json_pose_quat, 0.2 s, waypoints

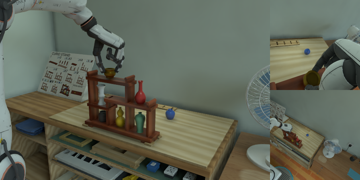R 634 108 283, 12 12 -99, 70 -72 0, 21, tips 21 36 176, 22 94 178, 10 63 89, -15 60 80, -31 60 72. Base. Camera -153 -505 475, 82 51 -28, 53 -85 0
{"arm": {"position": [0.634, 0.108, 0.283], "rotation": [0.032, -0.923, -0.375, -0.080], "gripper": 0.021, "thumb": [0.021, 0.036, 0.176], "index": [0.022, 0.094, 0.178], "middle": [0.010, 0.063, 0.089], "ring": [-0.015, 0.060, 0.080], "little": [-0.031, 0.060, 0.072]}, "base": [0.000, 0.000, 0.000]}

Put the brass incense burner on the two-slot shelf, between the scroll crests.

{"arm": {"position": [0.633, 0.108, 0.282], "rotation": [0.032, -0.923, -0.375, -0.081], "gripper": 0.006, "thumb": [0.022, 0.049, 0.173], "index": [0.024, 0.080, 0.174], "middle": [0.010, 0.063, 0.090], "ring": [-0.015, 0.061, 0.080], "little": [-0.030, 0.059, 0.072]}}
